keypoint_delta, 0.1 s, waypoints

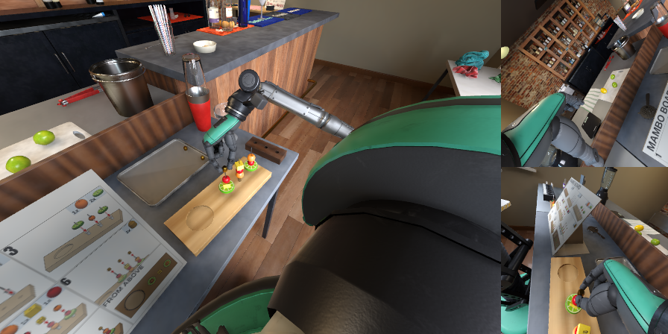R -62 367 335, 13 94 -32, -94 2 -34, 4, tips 15 33 125, 16 59 126, 7 44 67, -10 42 59, -21 41 54. L -514 54 -146, -31 93 18, 41 31 -86, 96, tips 15 12 123, 21 -106 124, 4 -106 125, -13 -107 122, -28 -104 102. Base. Head -43 46. Camera 508, 2 74 67, 100 -3 0

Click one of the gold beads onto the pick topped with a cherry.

R501503500494501498502500502t501507498i501494498m500500500r500500500l500500500 L500500501499500499500500499 B500501500
